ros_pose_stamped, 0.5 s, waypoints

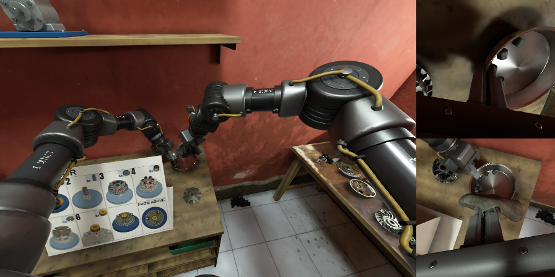R 575 160 235, 38 43 -82, 76 -65 0, 3. L 647 294 37, 1 -36 -93, 4 -93 36, 2. Base. Camera 135 12 623, 77 11 -63, 14 -99 0
right_pose: {position: {x: 0.5746, y: 0.1599, z: 0.2345}, orientation: {x: -0.867, y: -0.396, z: -0.274, w: 0.125}}
right_gripper: {position: 0.0029}
left_pose: {position: {x: 0.6467, y: 0.2943, z: 0.0367}, orientation: {x: 0.983, y: 0.018, z: 0.002, w: 0.183}}
left_gripper: {position: 0.0023}
base: {forward: 0.0000, left: 0.0000, turn_left: 0.000}

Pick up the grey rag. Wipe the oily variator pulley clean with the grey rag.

right_pose: {position: {x: 0.5748, y: 0.1601, z: 0.2344}, orientation: {x: -0.868, y: -0.398, z: -0.270, w: 0.122}}
right_gripper: {position: 0.0058}
left_pose: {position: {x: 0.6468, y: 0.2922, z: 0.0427}, orientation: {x: 0.990, y: 0.018, z: 0.009, w: 0.136}}
left_gripper: {position: 0.0000}
base: {forward: 0.0000, left: 0.0000, turn_left: -0.001}
